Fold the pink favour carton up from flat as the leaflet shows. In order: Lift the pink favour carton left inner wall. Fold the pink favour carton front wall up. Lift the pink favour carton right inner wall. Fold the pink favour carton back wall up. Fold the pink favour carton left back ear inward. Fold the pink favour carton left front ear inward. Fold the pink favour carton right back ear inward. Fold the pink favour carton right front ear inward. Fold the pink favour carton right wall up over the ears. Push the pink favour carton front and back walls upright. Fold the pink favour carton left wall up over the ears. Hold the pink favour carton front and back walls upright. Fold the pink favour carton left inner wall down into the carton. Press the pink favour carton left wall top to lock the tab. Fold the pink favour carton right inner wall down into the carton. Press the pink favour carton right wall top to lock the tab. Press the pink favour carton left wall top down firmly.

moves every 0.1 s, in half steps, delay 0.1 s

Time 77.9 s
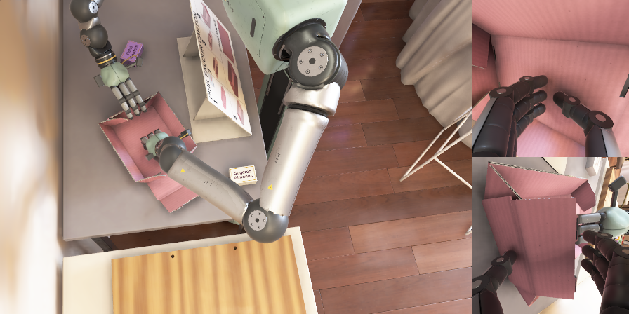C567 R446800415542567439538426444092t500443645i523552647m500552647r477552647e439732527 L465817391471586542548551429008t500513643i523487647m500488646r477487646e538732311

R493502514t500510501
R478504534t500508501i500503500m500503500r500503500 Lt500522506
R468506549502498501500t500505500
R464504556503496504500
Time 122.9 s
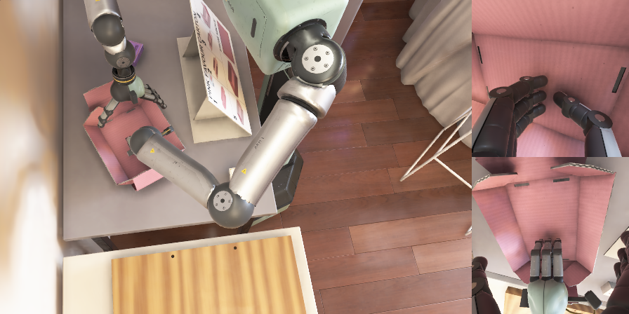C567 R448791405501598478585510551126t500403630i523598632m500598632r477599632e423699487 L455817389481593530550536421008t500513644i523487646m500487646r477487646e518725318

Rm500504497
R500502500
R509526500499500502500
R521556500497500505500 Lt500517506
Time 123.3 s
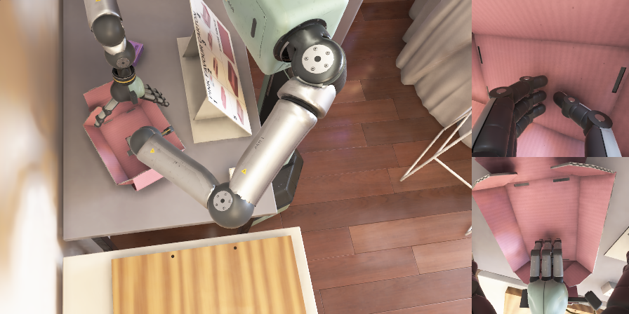C567 R448794405501598478585511551126t500398625i523602629m500602629r477603629e423701486 L455817389481593530550536421008t500513644i523487646m500487646r477487646e518725318

R522568500494500508500
R513564505493502510500
R502548505494502508500
R496532500
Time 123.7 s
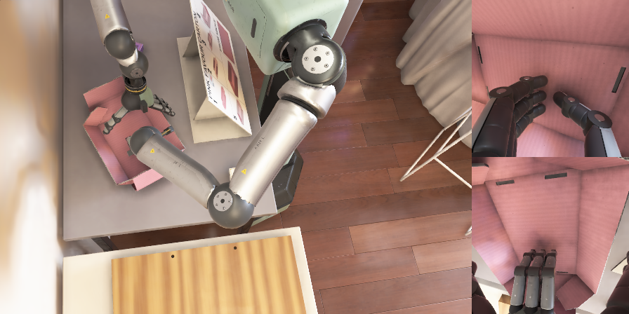C567 R451807406495597474585518550126t500397625i523602629m500602629r477603629e424710485 L455817389481593530550536421008t500513644i523487646m500487646r477487646e518725318

R486514493
R478500486
R474492482
R470488480501500498500
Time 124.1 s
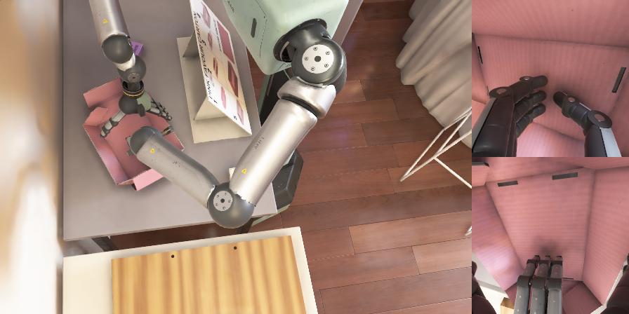C567 R446808403495597474585518550126t500397625i523604627m500603628r477603629e425711485 L455817389481593530550536421008t500513644i523487646m500487646r477487646e518725318

R476488485502500496500
R490490493503498495500i500498502
R499484497507496490500i500497502e499482486
R499476497511496483500e499476481
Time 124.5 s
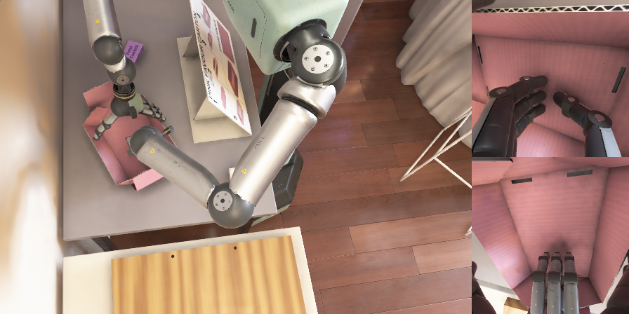C567 R444805401500597477585512551126t500397625i523603628m500603628r477603629e424708482 L455817389481593530550536421008t500513644i523487646m500487646r477487646e518725318

R481482488514496478500i500499500
R459498479515496476500i500501499
R456512477517494477500 Lt500517505
R467524485516494479500
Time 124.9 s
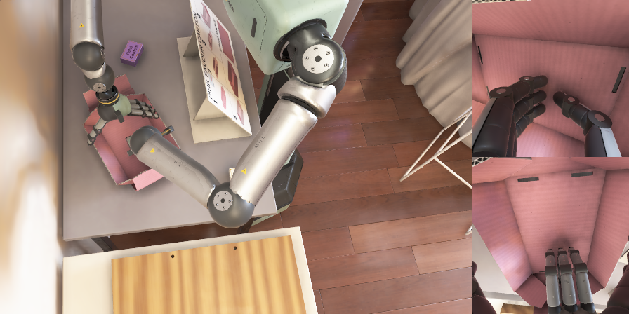C567 R437805397519598490583489555126t500397625i523601630m500603628r477603629e425706474 L455817389481593530550536421008t500513644i523487646m500487646r477487646e518725318

R487526495511496483500
R500524504506498489500
R511514513503500495500
R522504518501500498500
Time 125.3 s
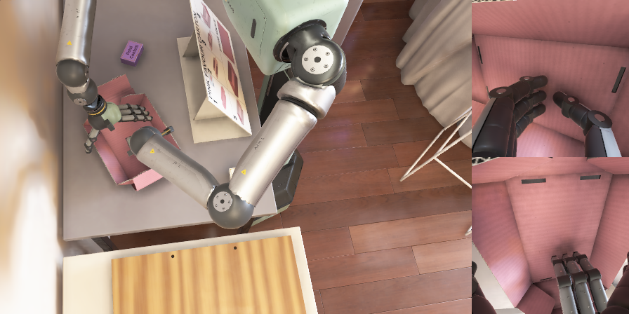C567 R438809398527596494581481555126t500397625i523601630m500603628r477603629e427709468 L455817389481593530550536421008t500513644i523487646m500487646r477487646e518725318

R528494519499500502500
R530492520498500504500 Lt500518505
R530496520498500504500t500501501
R528502519498502504500
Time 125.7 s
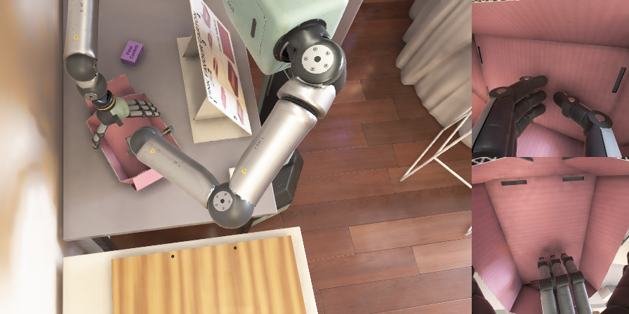C567 R444808402524597493582484555126t500396624i523601630m500603628r477603629e426709474 L455817389481593530550536421009t500513644i523487646m500487646r477487646e518725318

R520508513495502506500
R512514507493502510500t500502501
R506518501491502513500
R503520499491504513500t500502501
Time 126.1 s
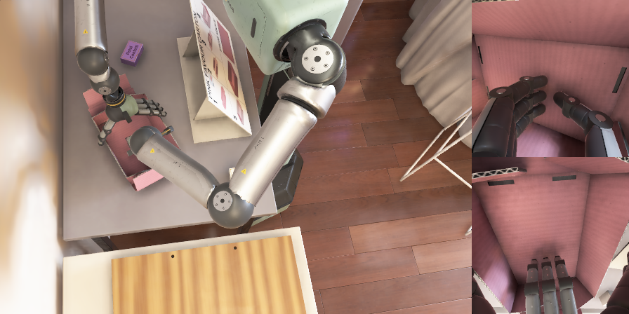C567 R446810403516598487583494555126t500398625i523601630m500603628r477603629e425711478 L455817389481593530550536421009t500513644i523487646m500487646r477487646e518725318

R503514499495504509500
hold
R500504500500500500500i500501499 Lt500517506
hold
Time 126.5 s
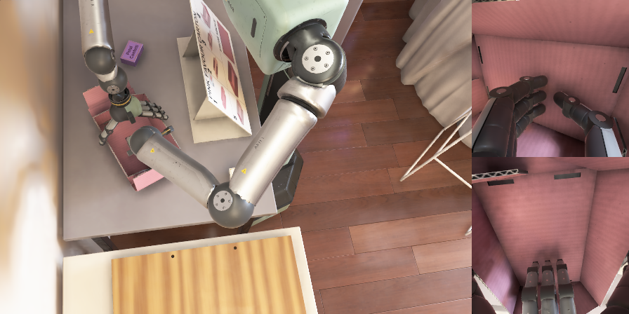C567 R446811402512598485584498554126t500398625i523602629m500603628r477603629e425712479 L455817389481593530550536421009t500513644i523487646m500487646r477487646e518725318

hold
R495502497 Lt500517506
R491502495t500500501
R491502495t500499500
L504516502
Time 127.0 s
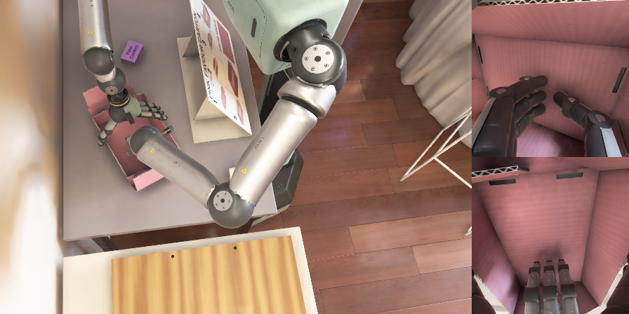C567 R446812402512598485584497553126t500397625i523603628m500603628r477603629e425712479 L455817389481593530550536421008t500513644i523487646m500487646r477487646e518725318

L505498498502500501500
Rt500501501 L505474494504500502500
R498502499 L508442484507500504500t500514504
L511412483510500507500t500502500i500499500
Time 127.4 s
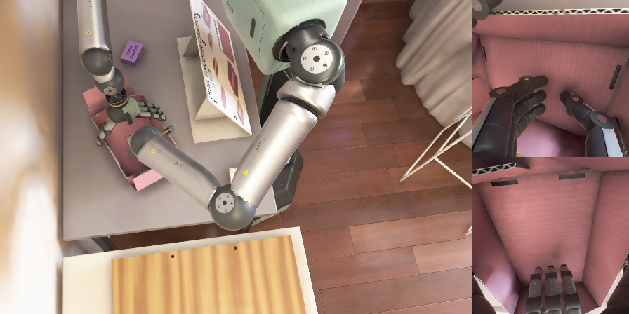C567 R445812402513598486585497553126t500397624i523603628m500603628r477603629e425712478 L455811387480592533550538422022t500527649i523487646m500487646r477487646e522722315

L516402483510500507500t500493497i500497500m500497500r500497500
L521404482511502508500t500491496e547454466
L528412472517500511500t500492496e575458460
L538424461522500514500t500495498
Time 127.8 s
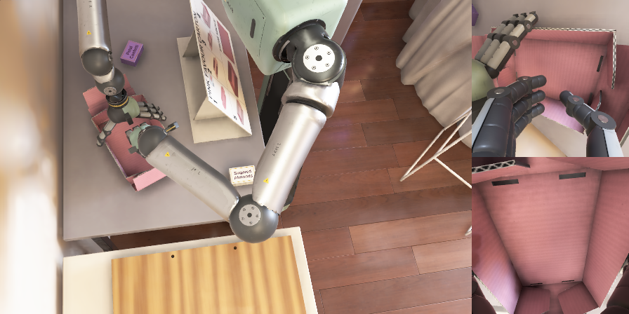C567 R445812402513598485584497553126t500397625i523603628m500603628r477603629e425712479 L461789381472586543546551427017t500519645i523485646m500484646r477485646e535713306

L552446448524500515500
Rt500502501 L560466437526502516500t500500499i500498500m500498500r500498500
L567496433526502516500t500502500
L566522435526500516500t500502500i500498500r500498500
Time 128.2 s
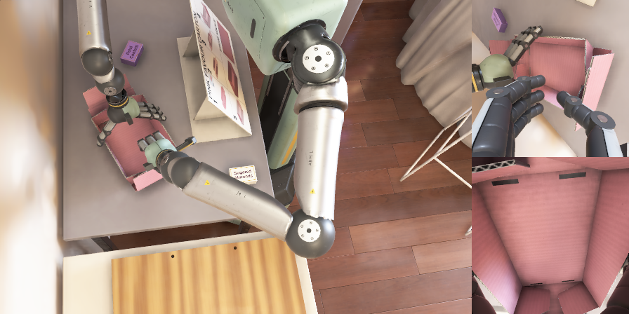C567 R445812402512598486585497553126t500398625i523603628m500603628r477603629e425712479 L473783368463573558539569438018t500519645i523483646m500483646r477483646e564709300

L558546445524500515500
L548564455524500515500i500498500m500499500r500499500
Rt500500501 L531580471522500514500t500503500i500497500m500497500r500497500
L517590484519500515500t500501500i500499500m500499500r500499500
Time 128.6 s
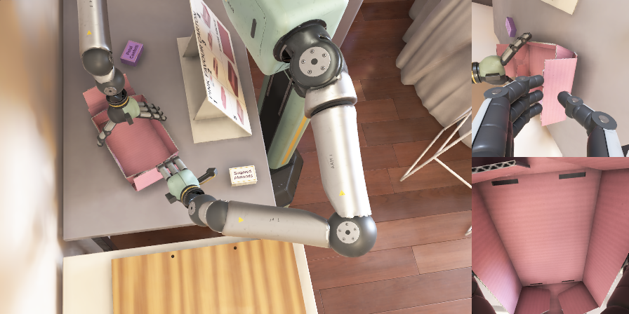C567 R445812402512598486584497553126t500398625i523602628m500603628r477603629e425712479 L481795359457559568532581450021t500520645i523481646m500482646r477482646e578712302

L502576501519500515500t500504500i500496500m500496500r500496500
Rt500501501 L493556517520500513500t500505500i500495500m500495500r500495500e469544507
R498506499498498499500 L485532528515500510500
R496510498501498498500 L481508533508498506500
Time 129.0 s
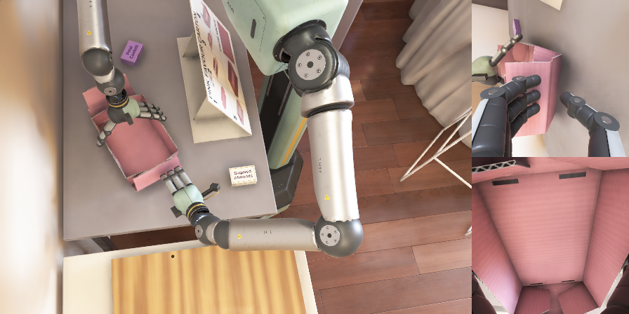C567 R445812401513598486584497554126t500397625i523603628m500603628r477603629e425712479 L479808363452544576523590463031t500525645i523476646m500477646r477477646e573721303

R496512498502498496500 L485498524504498502500i500499500
R498516499t500502501m500499501r500498501 L493498512502500501500
R498518499502500496500t500501501m500494503r500494503 L496498507
R497520501i500499501m500499500r500491505 L496498507
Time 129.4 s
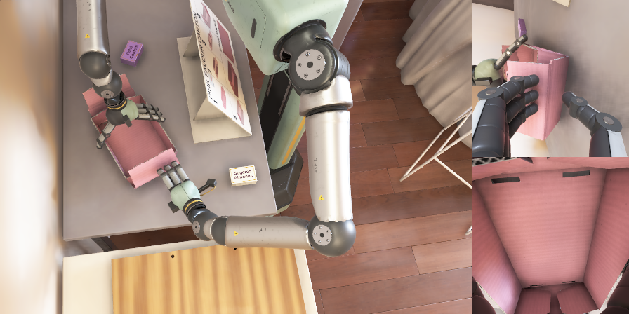C567 R445813401515598487584494554126t500397624i523603628m500602629r477600630e426713476 L478808365451542577522591464032t500526645i523476646m500476646r477476646e571723304

R497518501501498498500t500502502i500498502r500500499 L493494514
Rt500505505i500497503m500505497r500503499 L485490524
Ri500496503 L482488529
Rt500505504i500495504m500501499r500502499 L484488530
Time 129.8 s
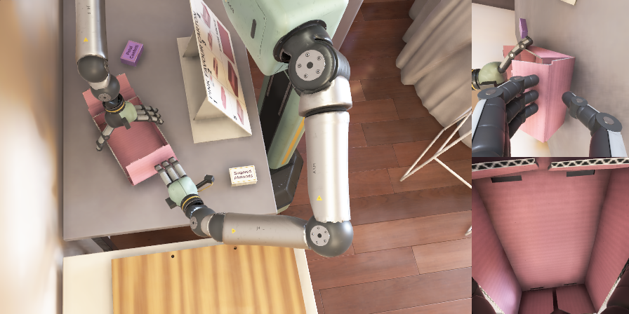C567 R444814400516598488583493555126t500398625i523604627m500603628r477600630e426713475 L475806369451542577522591465032t500526645i523476646m500476646r477476646e570724304

Rm500497503 L483490527
L483490527
L488494519
hold
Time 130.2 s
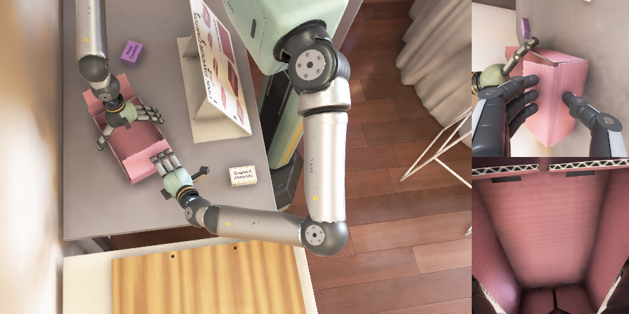C567 R444814400516598488583493555126t500400627i523602629m500602629r477600630e426713475 L472805374451542577523591464033t500526645i523476646m500476646r477476646e567725304

Rt500501501i500498502m500498501
L501498503
hold
L497500510490500493500
Ri500496504 L494500515476500485500t500499500
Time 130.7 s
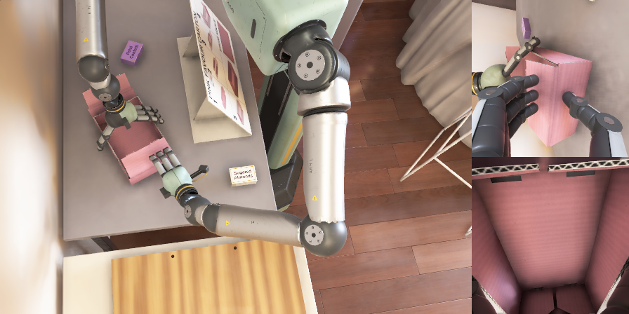C567 R444815400516598488583493555126t500399626i523603628m500600630r477600630e426713475 L472805374452545575524589462033t500526645i523476646m500476646r477476646e567725304

L492502516470500480500
L493504514468500479500
L493506512468500479500e454486496
L496510512468500479500e446488499
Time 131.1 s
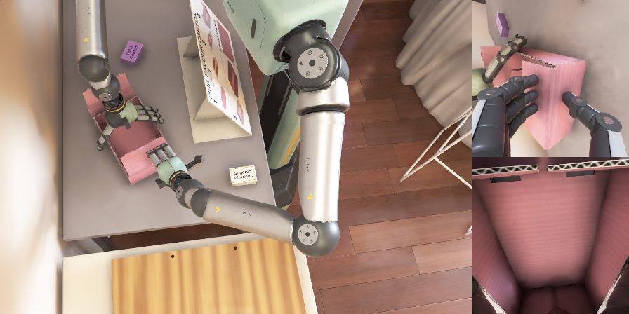C567 R444815400516598488583493555126t500399626i523604628m500600630r477600630e426713475 L471806376461568562536574443032t500525645i523476646m500476646r477476646e560721303

Rt500501500i500494504 L496514512468500479500e437494503
L496518512468500479500
L494518511468500479500
Rt500501501i500498502 L494518511468500479500i500501500m500501500
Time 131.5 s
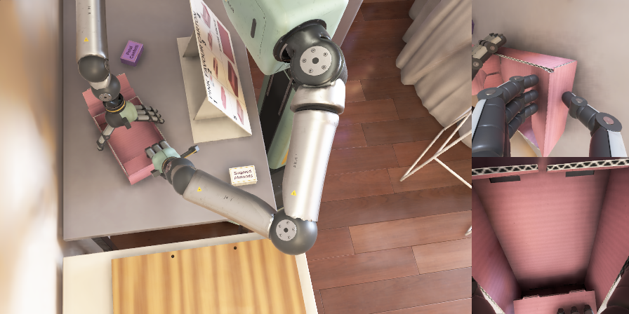C567 R444815400516598488583493555126t500400626i523600630m500600630r477600630e426713475 L470810378473587542547549427032t500525645i523475646m500475646r477475646e547721305

L494520511468500479500
L497522510468500479500r500501500
R501506503 L497520510470500480500
L497518510472500481500
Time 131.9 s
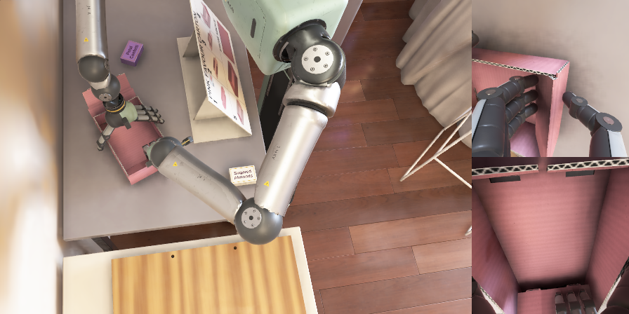C567 R444815400516598488583493555126t500399626i523602628m500600630r477600630e426713475 L470814379485596523551528419033t500526645i523476647m500476646r477476646e528721311

L498516508474500482500
L499514506474500484500
L503508499483500489500r500504500e449494532
L509500491i500499500m500499500e485490508
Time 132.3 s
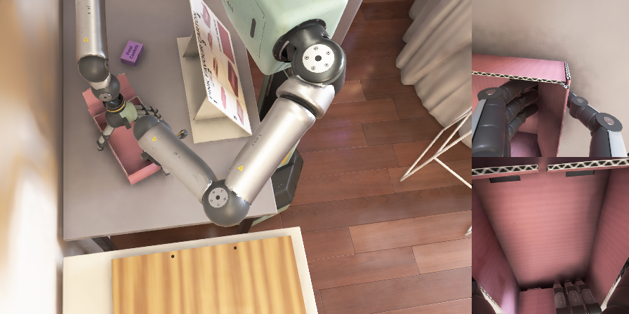C567 R444815400516598488583493555126t500399626i523602628m500600630r477600630e426713475 L469817379495600507553508416033t500526645i523476647m500476646r477476646e514720319

L514496487t500497499i500501500m500501500r500501500
L513494484t500484495i500509498m500509498r500508498
L511494488498500499500t500473488i500516495m500516495r500516494
L509494491t500470485i500519494m500519494r500519493
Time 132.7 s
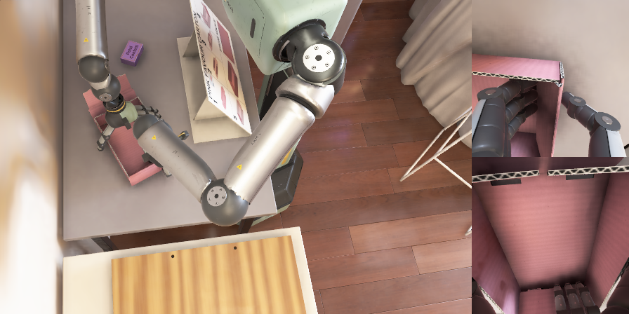C567 R444815400516598488583493555126t500399626i523603628m500600630r477600630e426713475 L471816376496600506553507416019t500515642i523478646m500478646r477479646e515719318

L505494496t500477488
L502494501t500479489i500518494m500518494r500518494
Rt500500501i500495503m500498501 L500496504t500480490i500518494m500518494r500518494
L499496506
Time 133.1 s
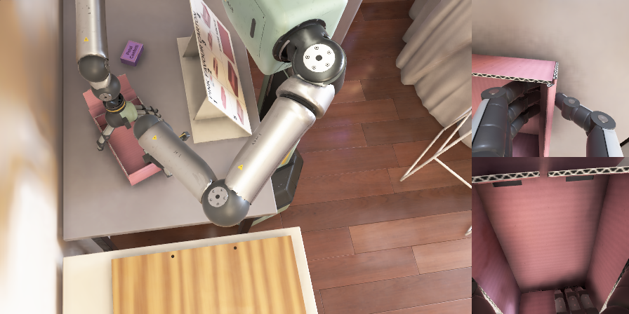C567 R444814400516598488583493555126t500399626i523602629m500600630r477600630e426713475 L471815376496600505553506416013t500512641i523482646m500482646r477482645e516719317

L496496507
Rt500503502i500501500 L495496509
Lt500478489i500514495m500514495r500514495
hold
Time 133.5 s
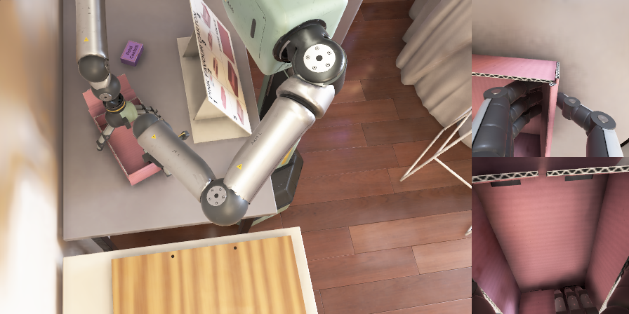C567 R444815400516598488583493555126t500398625i523603628m500598631r477600630e426713475 L471815376497600505553506416013t500514642i523483646m500483646r477483645e515719318

Ri500496503m500502499
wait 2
Rt500500501m500498502 L500498504507500504500
L500496504513500509500
Rt500501501i500499501m500497502 L499496502515500510500
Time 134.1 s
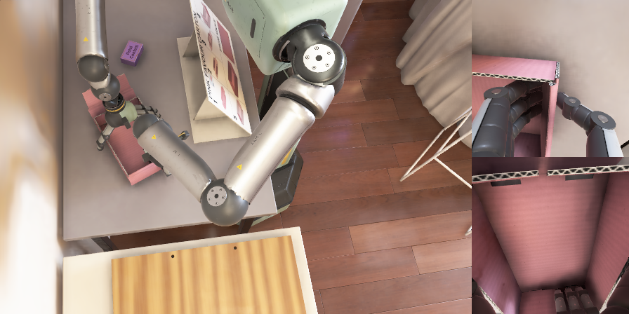C567 R444815401516598488583493555126t500397625i523601629m500600630r477600630e426713475 L471816377494599510553511416013t500514642i523483646m500483646r477484646e518719316

L499496502517500511500
L501496503517500511500
Rm500500501 L499494502517500511500
L499494502513500509500
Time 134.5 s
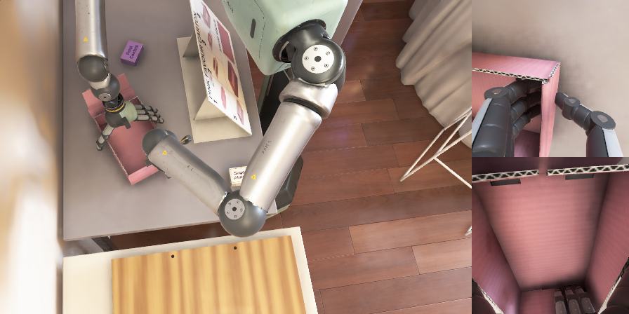C567 R444815401516598488583493555126t500398625i523602628m500599631r477600630e426713476 L471816376488597520552523418012t500513642i523483646m500484646r477484646e528721311

L499494502510500507500
Rt500502502m500497502 L498494504506500505500
hold
hold
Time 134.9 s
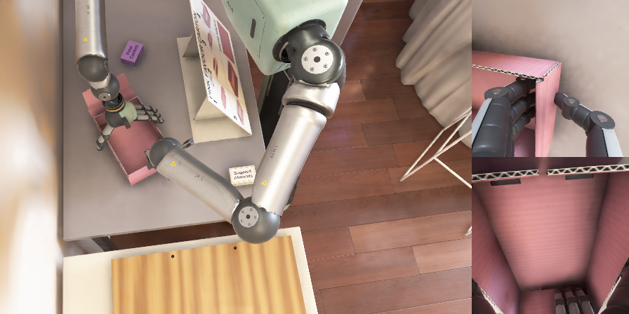C567 R444815401516598488583493555126t500398625i523602628m500601630r477600630e426713476 L471815376484596525551530419012t500513642i523484646m500484646r477484646e532721309

L501496503
hold
L502496501504500502500t500479489i500514494m500514494
L503496499505500503500
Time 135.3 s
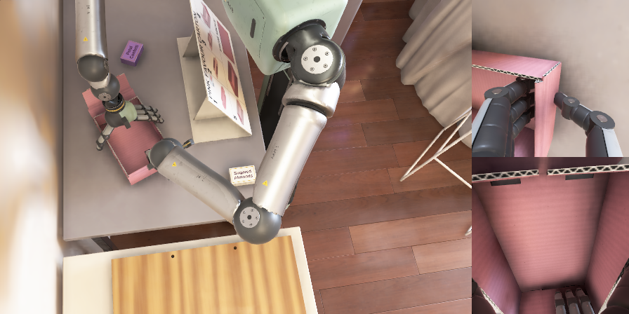C567 R444815401516598488583493555126t500398625i523602628m500600631r477600630e426713476 L471815376484595526551531420011t500512641i523483646m500484646r477484646e533721309

L503496499504500505500
L503496499504500505500
L503496499505500503500
L503496499505500503500t500481490
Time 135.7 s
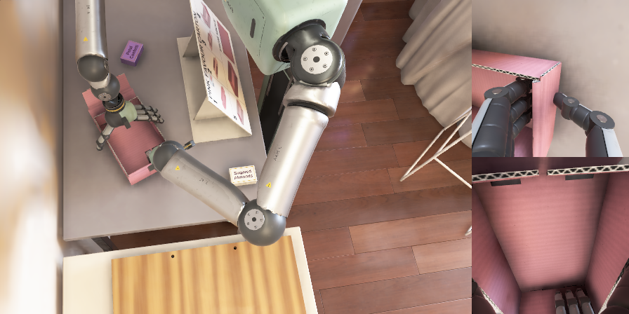C567 R444815400516598488583493555126t500398625i523602628m500600631r477600630e426713476 L471815376482594529550534421011t500512641i523483646m500483646r477484646e536721308

hold
hold
hold
L501496503495500497500
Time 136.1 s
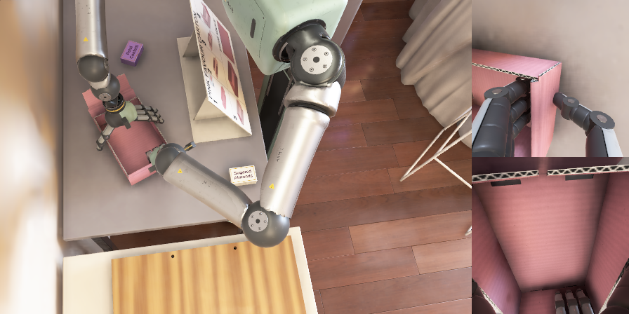C567 R444815400516598488583493555126t500398625i523602628m500600631r477600630e426713475 L471815376481594529550535421011t500512641i523483646m500483646r477483646e537721308

L500498504489500492500
L498498504485500490500
L497500505483500489500
Ri500499500 L497500505483500489500t500479490i500517493m500517493r500516494
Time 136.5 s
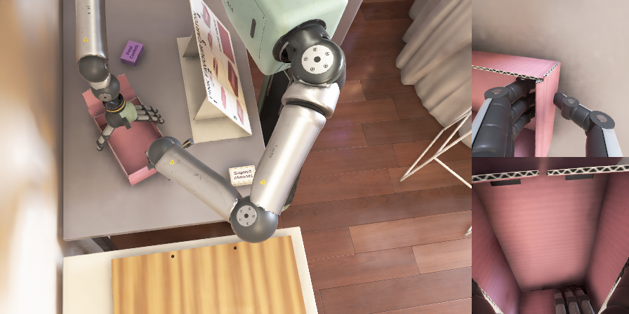C567 R444815400516598488583493555126t500398625i523602628m500600631r477600630e426713475 L471816376488597519552523418010t500512641i523484645m500484645r477484646e528721311

L499498506483500489500
L499500506483500489500
L500500504483500489500t500477488i500514494m500514494r500513495
Rt500503503i500503498m500498502
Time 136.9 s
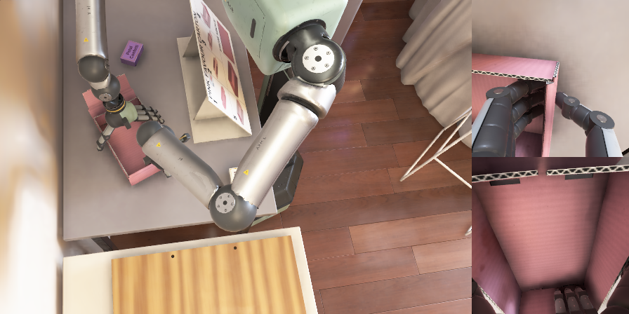C567 R444815400516598488583493555126t500398625i523600630m500599631r477600630e426713475 L471816376495600507553509416009t500513643i523486645m500487645r477487645e517720317

L501500503496500498500
hold
hold
Ri500498501
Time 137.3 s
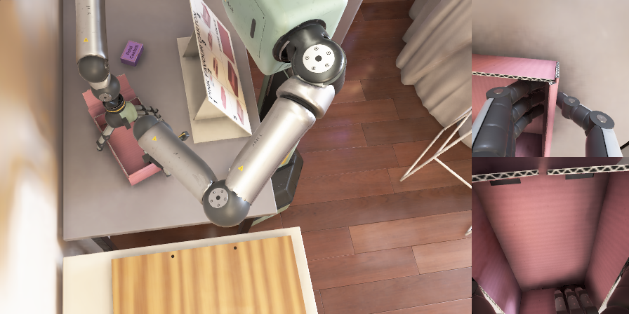C567 R444815400516598488583493555126t500398625i523603628m500600631r477600630e426713475 L471816376496600506553507416009t500513642i523487645m500487645r477487645e516720318

hold
L502498501505500503500
Ri500501499 L502498501509500505500
L502498501510500507500t500475487i500513495e528498481
L502498501511500508500
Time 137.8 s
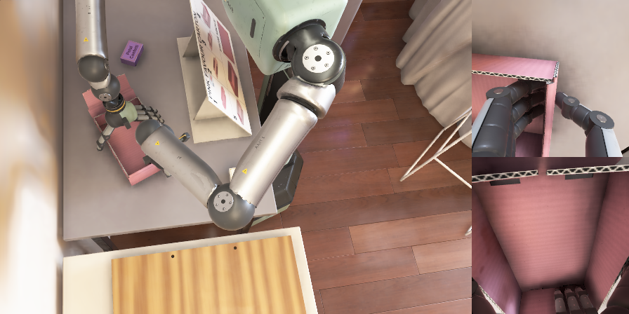C567 R444815400516598488583493555126t500398625i523601629m500600631r477600630e426713475 L471816376493599511553513416009t500513642i523486645m500487645r477487645e520720315

L502498501510500507500
L501498503507500504500
L500498504500500500500
L498498504492500494500
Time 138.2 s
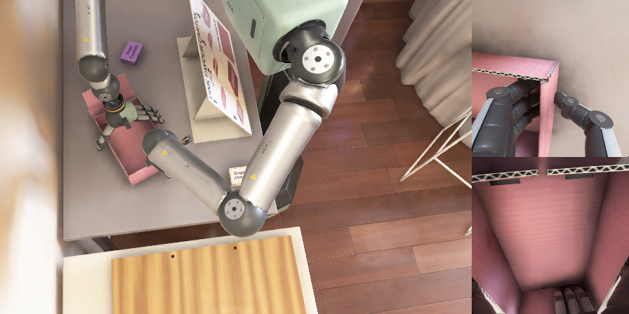C567 R444815400516598488583493555126t500398625i523602629m500600631r477600630e426713476 L471816376490598515553518417008t500512642i523486645m500486645r477486645e524720313

Ri500502498 L497498505485500490500i500515494m500515494r500514495
L497498505485500490500
L500498504496500498500
L502498501508500506500
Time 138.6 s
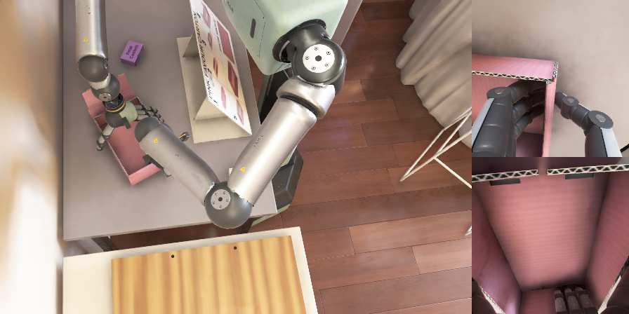C567 R444815401516598488583493555126t500398625i523602629m500600631r477600630e426713475 L471816376495600508553510416008t500512643i523487645m500487645r477487645e518720316

L503498499513500509500
L503498499510500507500
L502498501500500500500
L499498502492500494500
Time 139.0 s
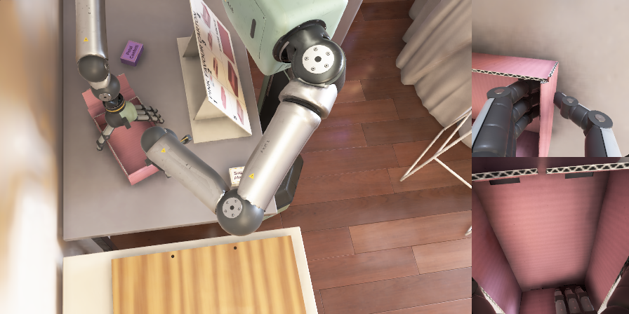C567 R444815400516598488583493555126t500398625i523602629m500600631r477600630e426713476 L471816376491599514553516417007t500511642i523486645m500487645r477487646e522721314

L498498504492500494500
hold
hold
L502498501506500505500
